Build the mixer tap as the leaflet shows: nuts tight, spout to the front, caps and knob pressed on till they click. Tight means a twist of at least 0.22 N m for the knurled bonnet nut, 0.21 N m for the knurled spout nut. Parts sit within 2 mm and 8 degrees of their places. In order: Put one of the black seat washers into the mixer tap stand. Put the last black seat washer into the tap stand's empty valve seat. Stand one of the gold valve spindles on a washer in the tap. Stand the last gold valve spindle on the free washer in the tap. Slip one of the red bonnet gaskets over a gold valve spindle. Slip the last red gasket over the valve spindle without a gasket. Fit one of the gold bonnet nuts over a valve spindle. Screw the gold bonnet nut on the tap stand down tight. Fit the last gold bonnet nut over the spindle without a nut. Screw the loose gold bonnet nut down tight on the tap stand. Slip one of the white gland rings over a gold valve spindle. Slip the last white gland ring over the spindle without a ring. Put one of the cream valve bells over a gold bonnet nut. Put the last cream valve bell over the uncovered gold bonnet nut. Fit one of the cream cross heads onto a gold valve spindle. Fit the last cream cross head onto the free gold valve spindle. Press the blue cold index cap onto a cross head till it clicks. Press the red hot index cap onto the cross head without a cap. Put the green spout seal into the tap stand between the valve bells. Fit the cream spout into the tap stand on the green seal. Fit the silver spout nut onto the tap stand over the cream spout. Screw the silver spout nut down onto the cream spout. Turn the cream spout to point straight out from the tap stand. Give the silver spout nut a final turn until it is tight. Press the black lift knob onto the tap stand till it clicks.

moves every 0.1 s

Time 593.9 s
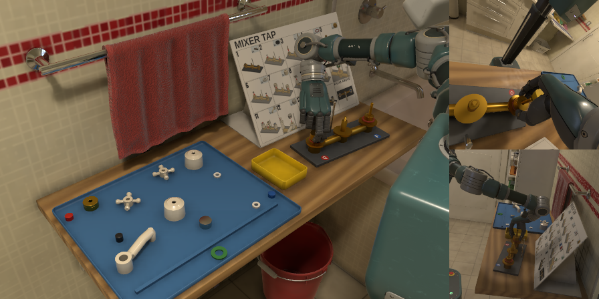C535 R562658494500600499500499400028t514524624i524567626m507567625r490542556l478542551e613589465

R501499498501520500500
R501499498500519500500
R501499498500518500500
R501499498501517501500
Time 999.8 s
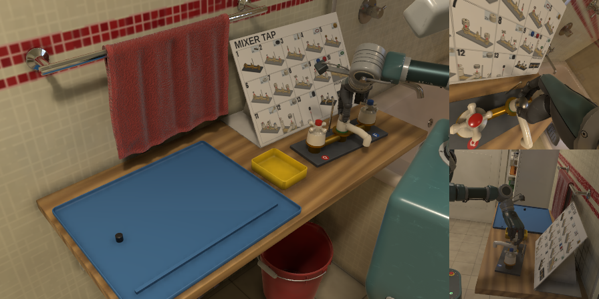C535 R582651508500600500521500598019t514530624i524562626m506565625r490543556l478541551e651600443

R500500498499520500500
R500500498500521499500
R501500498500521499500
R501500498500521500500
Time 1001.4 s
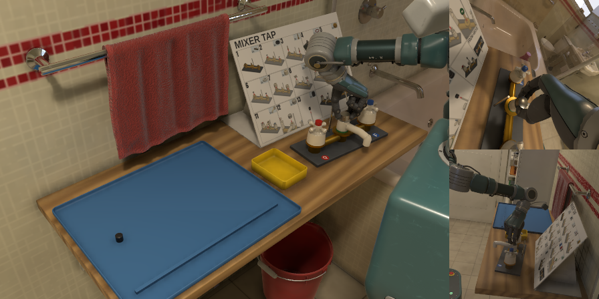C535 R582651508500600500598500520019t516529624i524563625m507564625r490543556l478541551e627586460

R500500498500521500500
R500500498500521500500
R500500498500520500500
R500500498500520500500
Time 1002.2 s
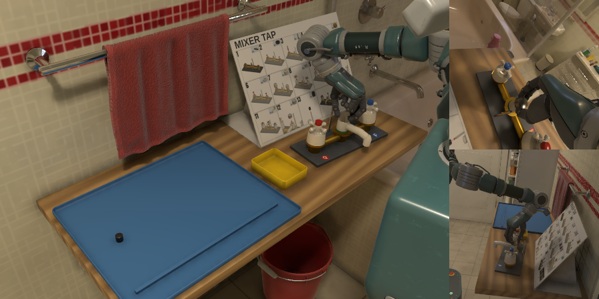C535 R582651508501600500593499464019t516528624i524562625m507563625r490543556l478541551e617584464

R500499498500518500500
R500499498500514500500
R500499498500510500500
hold
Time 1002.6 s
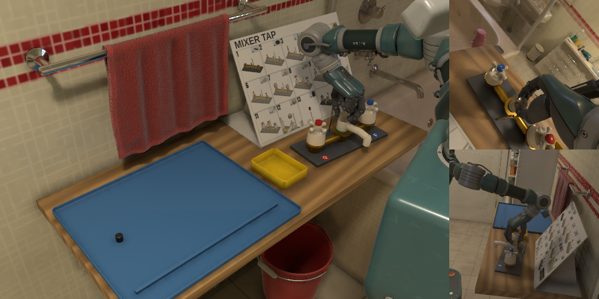C535 R582651508501600500585499447019t516528624i524562625m507563625r490543556l478541551e615584464

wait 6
Rt500510498i499494499m499496499
Rt500504499i500498499m500498499
Rt500499500i500501500m500501500
Rt500499500
Rt500498500i500502500m500502500
Rt500498500i500502500m500502500
Rt500495500i500506500m500505500r500500501l500500501
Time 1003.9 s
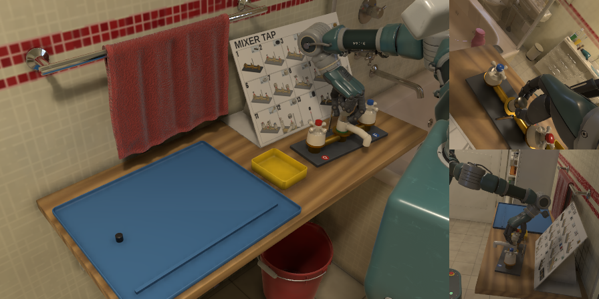C535 R582651508500600500585499447026t516525625i524565626m507566625r490543556l478541551e615584464

Rt499495500i499507500m500506500r500498503l500500503
Rt499497500r500499503l500499503
Rr500498506l501498505
Ri500501500r500499504l500499503
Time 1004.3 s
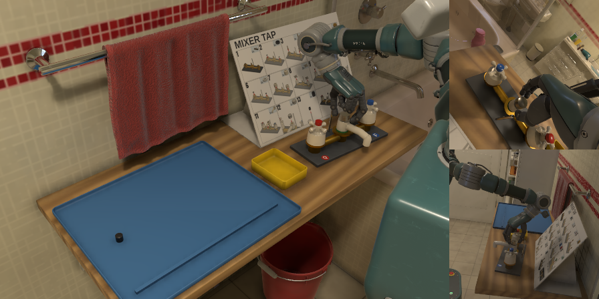C535 R582651508500600500585499447035t515521625i523572626m507572625r490541561l478540556e615584464

Rr500500504l500500503
Rm499500500r500500502l500500502
R500499499500497500500r500500502
R500500499500493500500r500500502
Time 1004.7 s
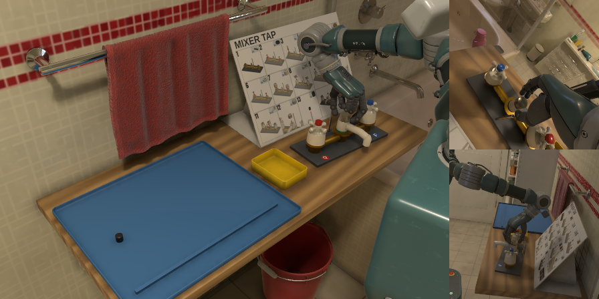C535 R582651508500600500586499450036t515521625i523572626m506572625r490541564l478540558e615584464

R500500498500487500500r500500502l501500501
R501499498501482500500
R501499498501477500500r500499501
R500499498500473500500l500499501
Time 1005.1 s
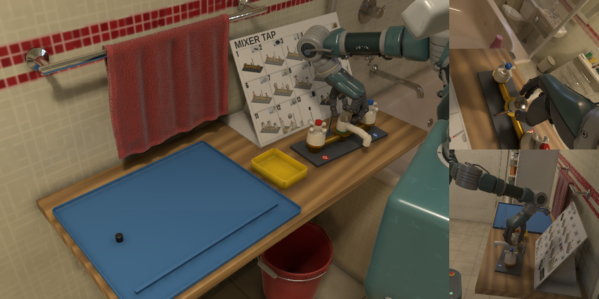C535 R582651508500600500597500475036t515521625i523572626m506572625r490540566l479540559e618584463

R499499498500469500500
R500499498500466500500
R501500498500464500500
R500499499500463500500
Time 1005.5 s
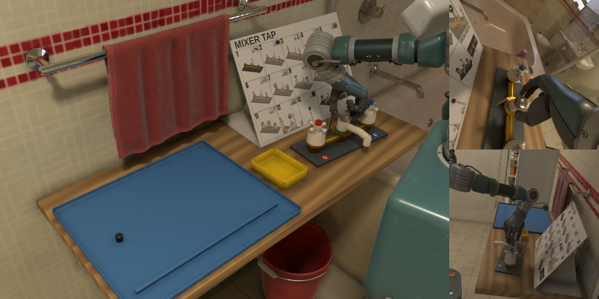C535 R582651508500600500597500523036t515521625i523572626m506572625r490540566l479539560e625586461

R500499499500463500500
R500500499500463500500
R500500499500463500500
R500499499500463501500
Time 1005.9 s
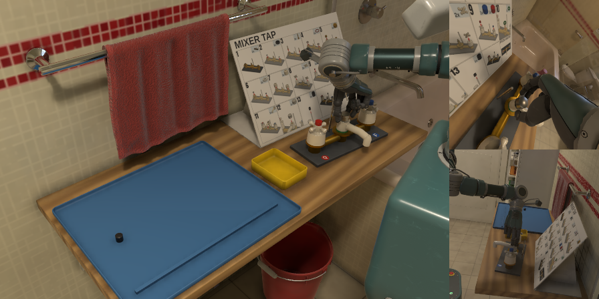C535 R582651508501600500573500569036t515521625i523572626m506572625r490540566l479539560e636590455

R500499498501463501500
R501499498501464500500
R501499498500467500500
R500499499500470500500e521515480
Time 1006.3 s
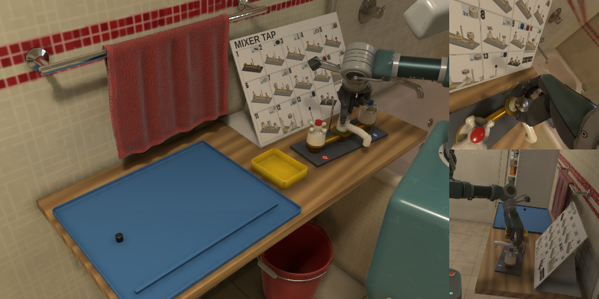C535 R582651508500600500532500595036t515521625i523572626m506572625r490540566l479539560e647596447

R500500498500475500500
R500499498501480500500
R500499498500486501500
R500499498500490501500
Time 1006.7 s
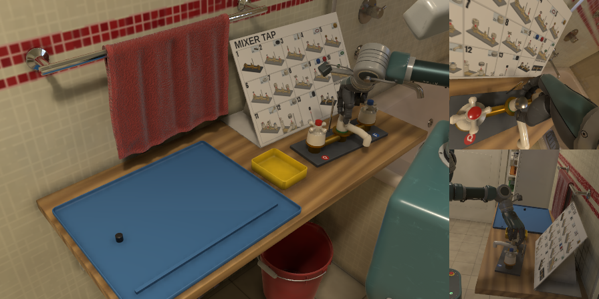C535 R582651508500600500507500600036t515521625i523572626m506572625r490540566l479539560e653599441

hold
hold
hold
Rt500506500i500494500m500495500
hold
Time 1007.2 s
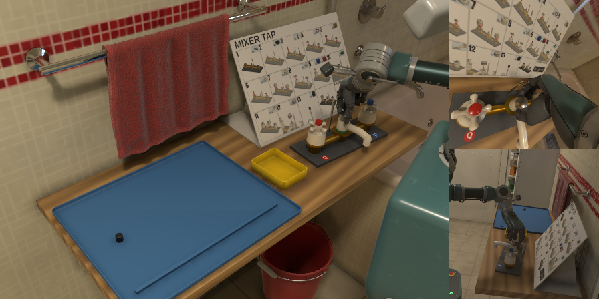C535 R582651508500600500504500600030t515524625i524569626m506569626r490540566l479539560e654600440

Rt500506500i500494500m500495500
Rt500505500i500494500m500495500
Rt500505500i500499500m500499500
Rt500505500
Rt500504499i500496499m500497499r500500499
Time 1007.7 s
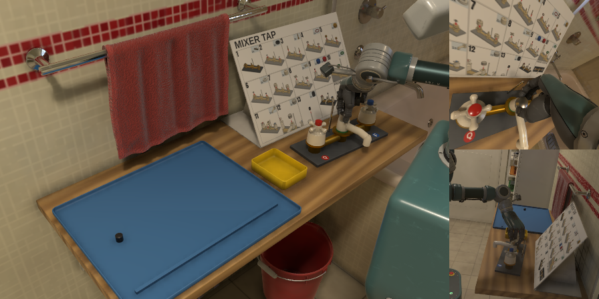C535 R582651508500600500504500600022t515530625i524566626m506567626r490540566l479539560e654600440

Rt500507497i499493498m500494498r500500497l500501498
Rt501510496i499491498m500492497l501500497
Rt501511497r500500497l501500497
Ri499494498r500500497l501501497
Rr500500497l501500497
Rr500500497l500500498
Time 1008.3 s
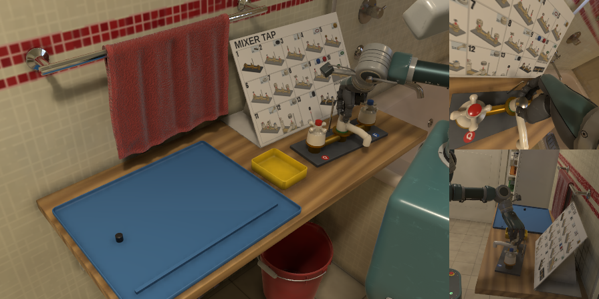C535 R582651508500600500504500600020t515530624i524564625m506566625r490540561l479540555e654600440

Rr500501497l500500498
hold
Rr500501497l500501498
hold
hold
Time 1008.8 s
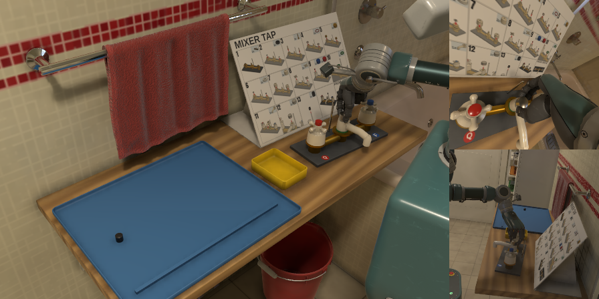C535 R582651508500600500504500600020t515530624i524564625m506566625r490541557l479540552e654600440

R500499498500503500500r500501499l500501499
R500499499500506500500
R500499499500511500500
R500499498500515500500r500501499l500501499
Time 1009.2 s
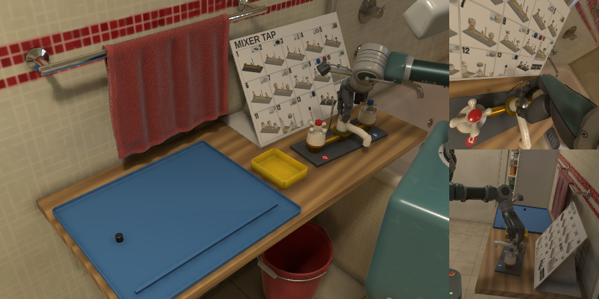C535 R582651508500600500515500599020t515530624i524564625m506566625r490542557l478541551e652599442

R500499498500519500500
R500499498500520500500
R500499498500521500500
R500499498500521499500
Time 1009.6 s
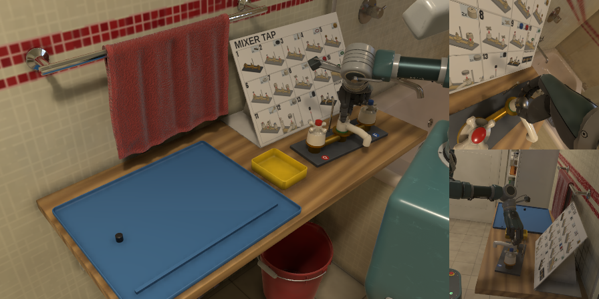C535 R582651508499600500542500591020t515530624i524564625m506566625r490542556l478542551e647596447

R500499498500520499500
R500499498500520500500
R500498498500520500500
R500499498500521500500
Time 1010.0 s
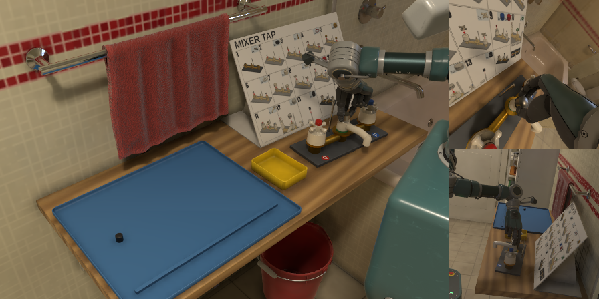C535 R582651508500600500566500575020t515530624i524564625m506566625r490542556l478542551e641592452

R500499499500521500500
R500499499500520500500e483489511
R500499499500520500500
R500499498500521500500
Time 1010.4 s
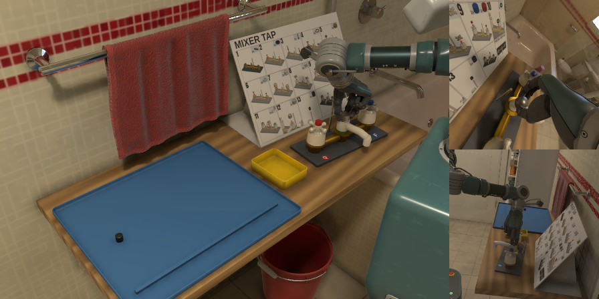C535 R582651508500600501585500553020t515530624i524564625m506566625r490542556l478542551e634589456

R500499498500521500500
R500499499499520500500
R500499499499520500500
R501499498500520500500
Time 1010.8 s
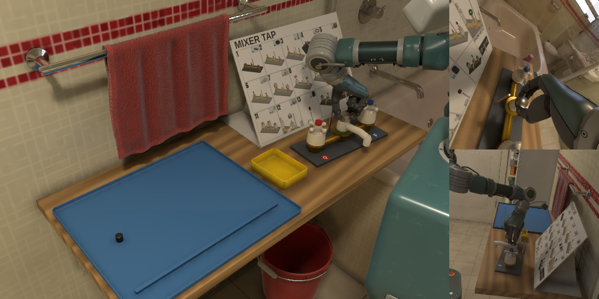C535 R582651508500600500596500527020t515530624i524564625m506566625r490542556l478542551e628587460

R501499498500520500500e485492505
R501499498500521500500
R500498498500521500500
R500499498500520500500
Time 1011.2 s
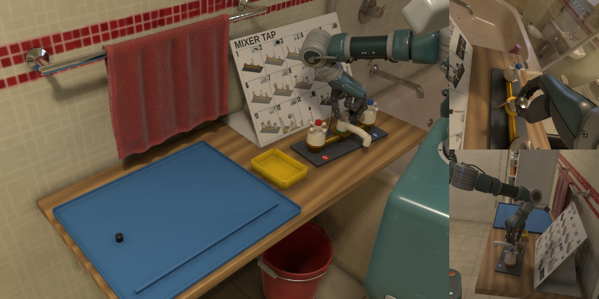C535 R582651508500600500600500498020t516530624i524564625m506565625r490542556l478542551e622584462

R501499498500520500500
R501499498500520500500
R501499498500520500500
R501499498500520500500
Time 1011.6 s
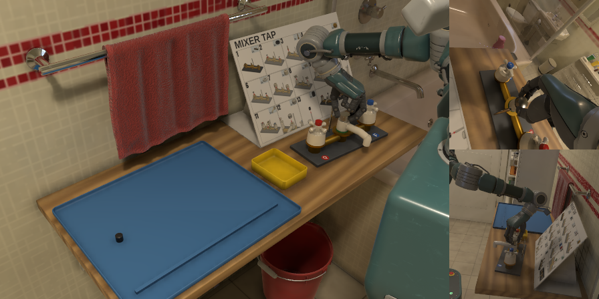C535 R582651508500600500596500470020t516530624i524564625m506565625r490542556l478542551e618584463

R501499498500520500500
R501498498500518500500
R501498498500514500500
R501499498500509500500
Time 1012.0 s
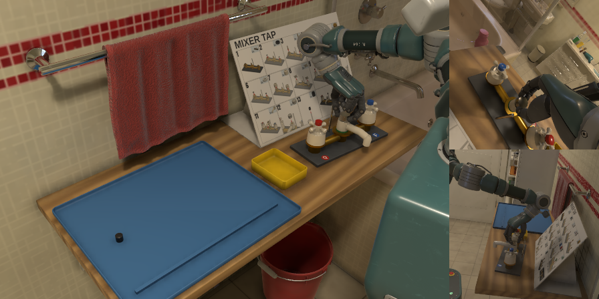C535 R582651508500600500586500449020t515530625i524564625m506565625r490542556l478542551e615584464

R501499498500505500500
hold
Rt502512497m500496499r500501500
hold
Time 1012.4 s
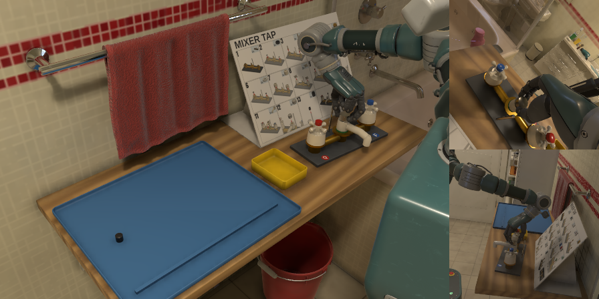C535 R582651508500600500585500447020t516529625i524564625m506565625r490543556l478542551e615585464

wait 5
Rt500509497i499495499m500497499
Rt500504499i499498500m500499500
Rt500499500i500501500m500501500
Rt500499500
Rt500499500i500502500m500502500
R500499499t500498500i500503500m500503500
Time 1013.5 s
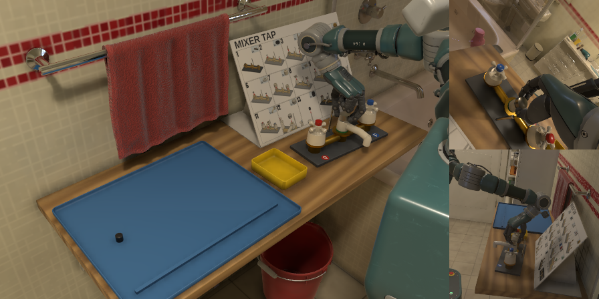C535 R582651508500600499585499447024t516527625i524565625m506566625r490543556l478542551e615585464

Rt500495500i500505500m500505500r500500501l500500501
Rt500494500i500505500m500505500r500497503l500498504
Rt499496500i500504500r500497504l500499503
Rr500498507l500499504
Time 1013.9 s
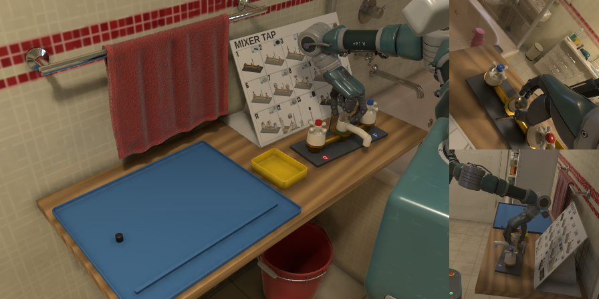C535 R582651508500600500585499447034t516522625i524571625m506571625r490541559l478541554e615585464

hold
R500499498501496500500l501498504
R500499498501492500500r500500502
R500499498500487500500r500500502l501499503
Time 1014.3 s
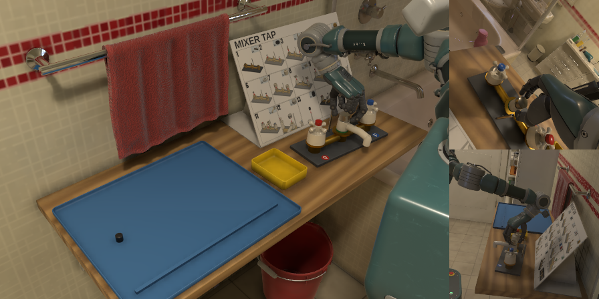C535 R582651508500600500587500452036t515521625i524572625m506572625r490540564l478539558e616585464

R500500499500483500500e503497499
R500500499500478500500i499500500
R500498498500473500500
R500499498500468500500
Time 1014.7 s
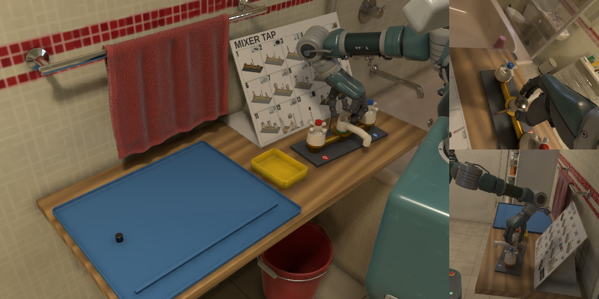C535 R582651508500600500598500479036t515521625i524572625m506572625r490540566l479539559e619584463

R500499498500465500500
R500499498500464500500
R501499498500463500500
R500499499501463500500
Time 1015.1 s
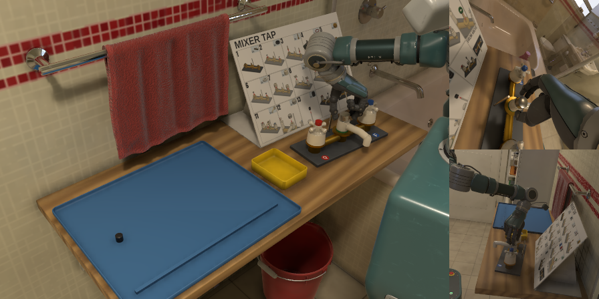C535 R582651508500600500596500529036t515521625i523572625m506572625r490540566l479539559e628586460

R500500498501463500500
R500500498500464500500
R501499499500464500500
R501499499500463500500e530517479
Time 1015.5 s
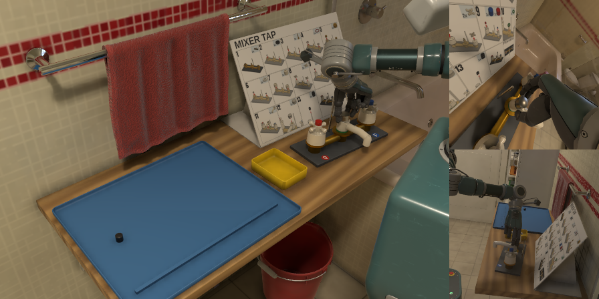C535 R582651508501600500569500573036t515521625i523572625m506572625r490540566l479539559e639590453

R500500499500463500500e530518477
R500499499500466501500
R499498498500470501500
R500499498501476500500
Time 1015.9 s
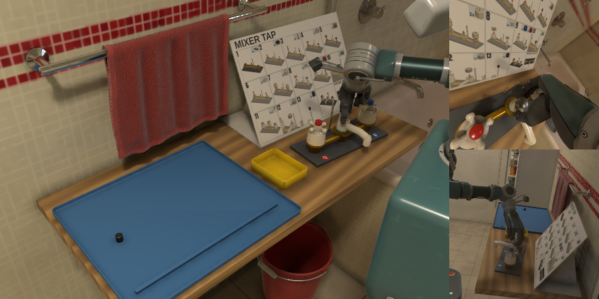C535 R582651508500600500527500596036t515521625i523572625m506572625r490540566l479539559e649596445

R500499497501480500500
R501499498500486500500
R500500498500490501500
R500500499500495501500
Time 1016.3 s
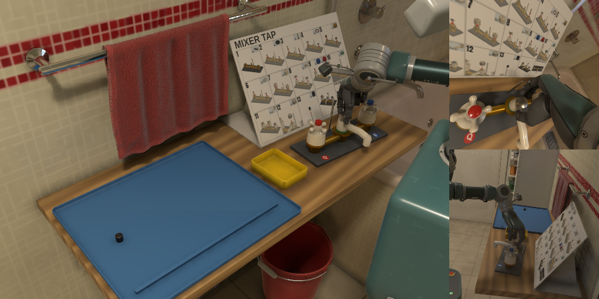C535 R582651508500600500505500600036t515521625i523572625m506572625r490540566l479539559e653598441

hold
R500499499500500500500
Rt500504500i500498500m500498500
Rt500506500i500495500m500495500
Rt500506500m500495500
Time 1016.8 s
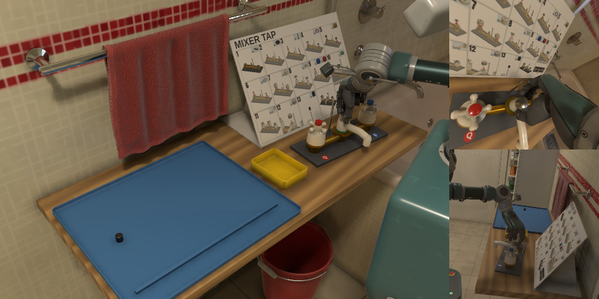C535 R582651508500600500503500600031t515524625i523570625m506570625r490540566l479539559e654598440

Rt500506500i500495500m500495500
Rt500505500i500495500m500495500
Rt500505500i500495500m500495500
Rt500503499i500499500m500499499
Rt501507498i500497499m500497498r500500499l500500499
Rt501512496i499495498m500495497r500500497l500500497
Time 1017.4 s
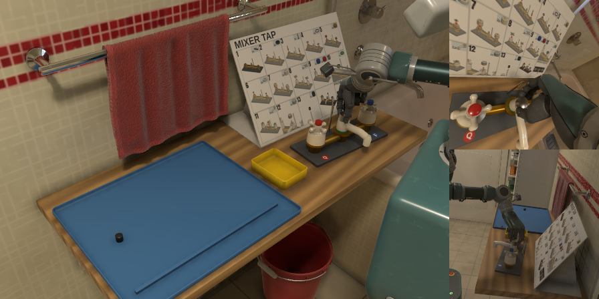C535 R582651508500600500504500600021t515529625i524565626m506565625r490540565l479539559e654598440

Rl501500497
Rt501512496i499494498m500494498r500500497
Rt501512497r500500497l501501498
Rl500500498
Rr500500497l500500498
Rr500500497l500500498
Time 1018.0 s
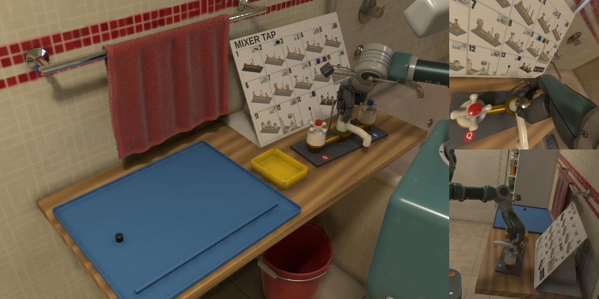C535 R582651508500600500504500600020t515530624i524565625m506565625r491540560l479539554e654598440

hold
Rr500501498l500501498
hold
R500499499500503500500
R500499499500506500500t502512497r499501499l500501499
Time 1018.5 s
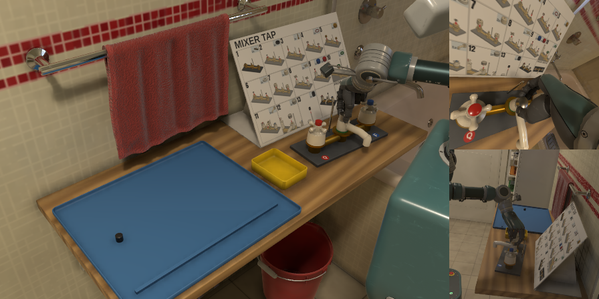C535 R582651508500600500505500600020t515530624i524565625m506565625r491541558l479540552e653598441

R500499499500511500500
R500499499500515500500
R500499499500518500500r500501499l500501499
R500499499500520500500
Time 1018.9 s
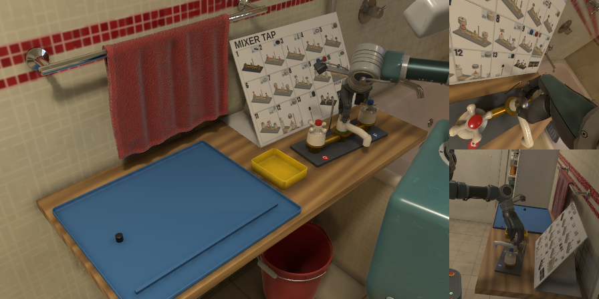C535 R582651508500600500524500597020t515530624i524565625m506565625r490542557l478541551e650596444

R500499499500521499500
R500499499500520499500
R500499499500520500500
R500499499500521500500
